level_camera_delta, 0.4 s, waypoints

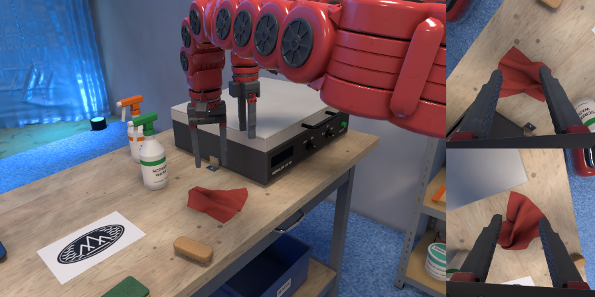R 46 357 837, 0 100 -1, 35 -1 -94, 48. L -46 371 699, 1 100 -1, -100 1 -4, 48. Camera 553, -2 44 90, 100 5 0

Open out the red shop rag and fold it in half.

R494535491502430500490 L507528516504537502490
